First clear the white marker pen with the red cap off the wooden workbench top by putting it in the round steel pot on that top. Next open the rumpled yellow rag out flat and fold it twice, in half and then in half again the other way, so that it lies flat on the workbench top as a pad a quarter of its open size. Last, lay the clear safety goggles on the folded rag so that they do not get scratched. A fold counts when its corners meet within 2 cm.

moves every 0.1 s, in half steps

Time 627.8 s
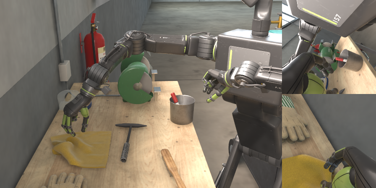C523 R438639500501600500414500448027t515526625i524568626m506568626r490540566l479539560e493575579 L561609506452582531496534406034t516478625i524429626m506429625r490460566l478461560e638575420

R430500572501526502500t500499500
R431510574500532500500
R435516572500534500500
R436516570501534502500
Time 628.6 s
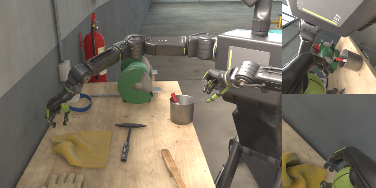C523 R416644523501600499402501482028t515526625i524568626m506568626r490540566l479539560e493580581 L561609506452582531496534406034t516478625i524429626m506429625r490460566l478461560e638575420

hold
hold
hold
Re501488491
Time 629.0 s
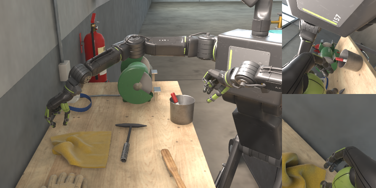C523 R416644523500600500402500482028t515526625i524568626m506568626r490540566l479539560e493580581 L561609506452582531496534406034t516478625i524429626m506429625r490460566l478461560e638575420

Re500480487
R502494499e502476487
Re500476481
Re501472480
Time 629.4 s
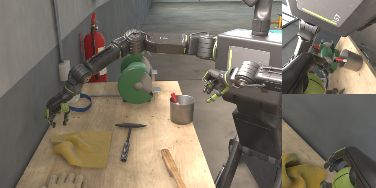C523 R416644522500600500402500482028t515526625i524568626m506568626r490540566l479539560e493575579 L561609506452582531496534406034t516478625i524429626m506429625r490460566l478461560e638575420

Re502478482
Re502480482
R503496503
Re500492489
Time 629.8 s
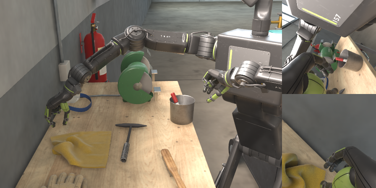C523 R416644523500600500402500482028t515526625i524568626m506568626r490540566l479539560e494570576 L561609506452582531496534406034t516478625i524429626m506429625r490460566l478461560e638575420

hold
hold
hold
R503504501t500501500i500499500m500499500
R498524505500498500500
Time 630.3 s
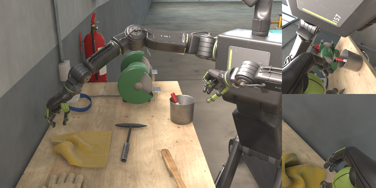C523 R416644523500600500402500482028t515526625i524568626m506568626r490540566l479539560e494570576 L561609506452582531496534406034t516478625i524429626m506429625r490460566l478461560e638575420

R495542508500496500500
R493552509501496502500
R496550506501496502500
R501540502
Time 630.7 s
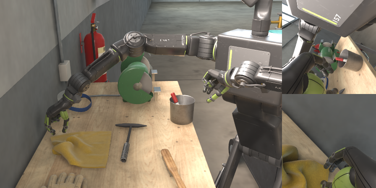C523 R413655524500600500402500479026t515526625i524567626m506568626r490540566l479539560e493577574 L561609506452582531496534406034t516478625i524429626m506429625r490460566l478461560e638575420

R504526501
R504514501
hold
R503502501
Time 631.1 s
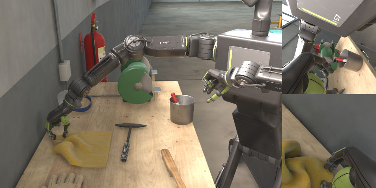C523 R413659524500600500402500479026t515526625i524567626m506567626r490540566l479539560e493580573 L561609506452582531496534406034t516478625i524429626m506429625r490460566l478461560e638575420

hold
hold
Rm501500500
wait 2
R503500508500504500500t500500499i499501499
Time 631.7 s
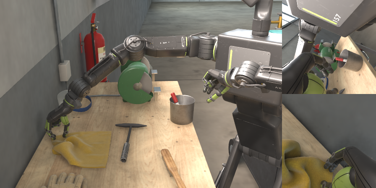C523 R413660524500600500402500479026t515526625i524567626m507567625r490540566l479539560e493580572 L561609506452582531496534406034t516478625i524429626m506429625r490460566l478461560e638575420

R503502525500512500500
R501502544500522500500
R501500557502526499500i500501500m499501500
R503500561502528499500t500501500m499499500
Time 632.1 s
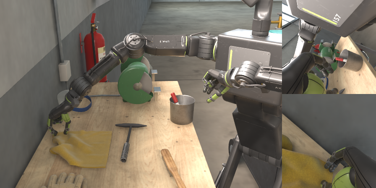C523 R413660533500600500400500494026t515527624i523568625m506567625r490540566l479539560e493578576 L561609506452582531496534406034t516478625i524429626m506429625r490460566l478461560e638575420

R505502562500528500500t500506499i500498500m499497499r500500499l500500498
R511502560499526498500t501512497i500495499m500494498r500500497l501500497
R515502560501526497500t501513497i500494499m500494498
R518502557502526499500t500507498m500496499r500500497l501501497
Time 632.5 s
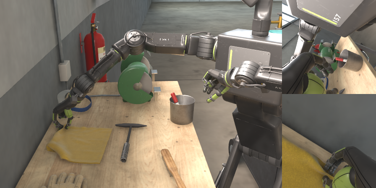C523 R414660545500600500401500514008t516538621i523562624m506561623r490540563l479539557e494576582 L561609506452582531496534406034t516478625i524429626m506429625r490460566l478461560e638575420

R520500556500524500500t499500501i500500501m500499501r500500497
R520500556500522500500t499496502l500500498
R518502549502520499500t499495502m500501501r500500497l500500498
R513502536502514499500r500501498
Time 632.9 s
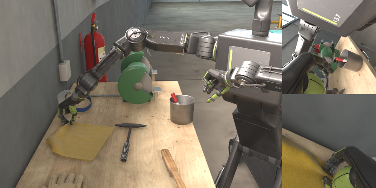C523 R418660555500600500404500529011t516535623i523562624m506560624r490540560l479540554e495574590 L561609506452582531496534406034t516478625i524429626m506429625r490460566l478461560e638575420

R509502518t499497501m500501501l500501499
R505502509t499497501r500501501l500500501
Rr500500502l500500502
Ri500502501r500500503l500499503
R504496505t500497501m500502501
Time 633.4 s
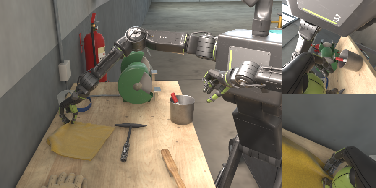C523 R418660556500600500404500530013t516534623i523562625m506560624r490541561l478540555e495574591 L561609506452582531496534406034t516478625i524429626m506429625r490460566l478461560e638575420

R504476505t499490501i501508501m500509501r500500502
R506456498t499482501i501515500m500517501r500500502l500500502e506496521
R510446486t500481500i500517500m500519500r500499503e506498521
R516454469500498500500r500500502e503500508
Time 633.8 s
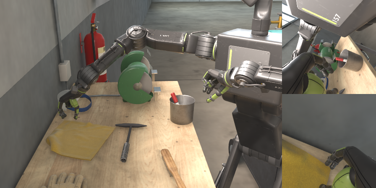C523 R419652555500600500405500530048t515516624i524579625m506579625r491540564l478539558e496573595 L561609506452582531496533406034t516478625i524429626m506429625r490460566l478461560e638575420

R526472437500496500500r500500502l501500502e497508486
R534488418500494500500m500502500e491516469
R539498407500492500500
R539500407500492500500
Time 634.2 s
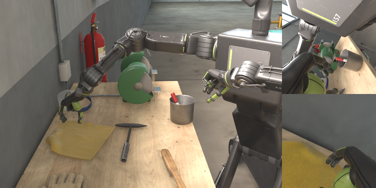C523 R425650537500600500403500525055t515512624i523582625m506582625r491540566l479539560e495575590 L561609506452582531496534406034t516478625i524429626m506429625r490460566l478461560e638575420

R538498410500494500500
R532496423500494500500
R526496444
R518498466500496500500
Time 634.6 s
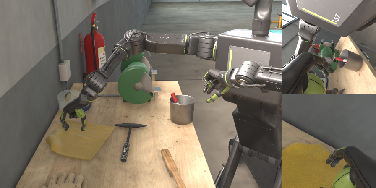C523 R431650523500600500402500522055t515512624i523582625m506582625r491540566l479539560e493575580 L561609506452582531496534406034t516478625i524429626m506429625r490460566l478461560e638575420

R510498486
hold
hold
R502496499
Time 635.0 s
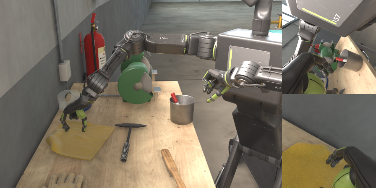C523 R431650522500600500402500521055t515512624i523582625m506582625r491540566l479539560e493575579 L561609506452582531496533406034t516478625i524429626m506429625r490460566l478461560e638574420

R502504499
R504526499
R504542501
R504544501
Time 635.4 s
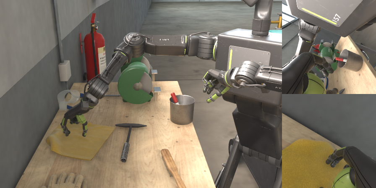C523 R431656522500600500402500521055t515512624i523582625m506582625r491540566l479539560e493578578 L561609506452582531496534406034t516478625i524429626m506429625r490460566l478461560e638575420

R502532499
R502516499
R504506501500500500500
R504504501
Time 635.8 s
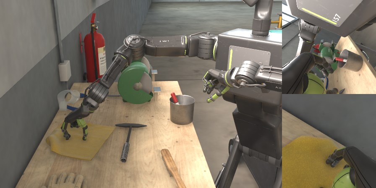C523 R431660521500600500402500521056t515512624i523582625m506582625r491540566l479539560e493580577 L561609506452582531496534406034t516478625i524429626m506429625r490460566l478461560e638574420

Rt500500501
R503502501
hold
Ri501501500
hold
Rm501500501
Rt501499500
